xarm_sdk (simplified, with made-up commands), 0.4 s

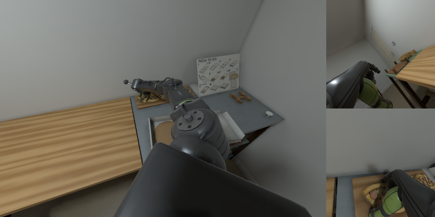R 515 -650 847, 14 1 -99, 4 -100 0, 57, tips 15 -2 125, 15 96 126, 6 43 75, -10 40 66, -21 39 60. L 459 278 1002, 68 19 -71, -68 -18 -71, 57, tips 15 2 125, 15 -96 126, 6 -44 74, -10 -40 66, -21 -39 60. Base. Head -64 46. Camera 58 -74 1446, 30 -63 -71, -90 -43 0
right.set_servo_cartesian([514.6, -650.0, 847.1, -179.9, -7.9, 2.3])
right.set_gripper_position(506)
right.move_thumb(15.2, -2.4, 124.6)
right.move_index(14.9, 96.0, 125.7)
right.move_middle(6.3, 43.5, 74.8)
right.move_ring(-9.7, 40.0, 65.7)
right.move_little(-20.9, 39.2, 59.5)
left.set_servo_cartesian([459.1, 277.8, 1002.5, -135.0, 0.2, -75.0])
left.set_gripper_position(503)
left.move_thumb(15.2, 2.0, 124.8)
left.move_index(15.0, -95.9, 125.8)
left.move_middle(6.1, -43.7, 74.1)
left.move_ring(-9.7, -40.4, 66.4)
left.move_little(-21.5, -39.2, 59.6)
base.move(0.0, 0.0, 0.0)
head.move(-64.2, 45.5)

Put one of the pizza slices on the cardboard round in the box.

right.set_servo_cartesian([514.5, -649.1, 845.0, -179.9, -7.9, 2.3])
right.set_gripper_position(409)
right.move_thumb(15.2, 8.2, 125.6)
right.move_index(14.9, 86.0, 126.7)
right.move_middle(6.3, 43.5, 72.3)
right.move_ring(-9.8, 40.0, 63.7)
right.move_little(-20.9, 39.2, 57.5)
left.set_servo_cartesian([459.2, 277.9, 1002.4, -135.0, 0.1, -74.9])
left.set_gripper_position(502)
left.move_middle(6.1, -43.7, 74.2)
left.move_ring(-9.7, -40.7, 65.5)
left.move_little(-21.4, -39.2, 59.7)
